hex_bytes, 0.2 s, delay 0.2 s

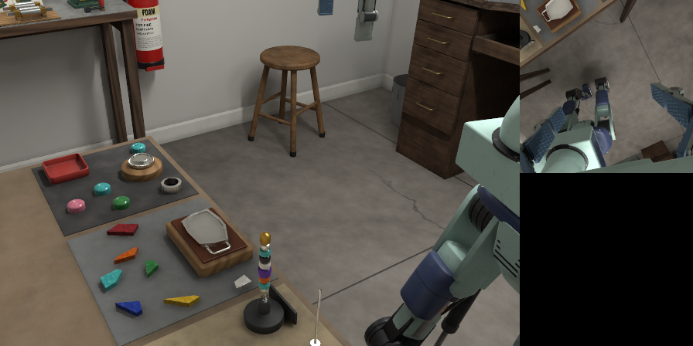R 134 236 837, 0 100 0, -27 0 96, 138. Base. Camera 548, 0 52 85, 100 -1 0

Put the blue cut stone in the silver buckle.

8B47BB84D8008007AB000800800800
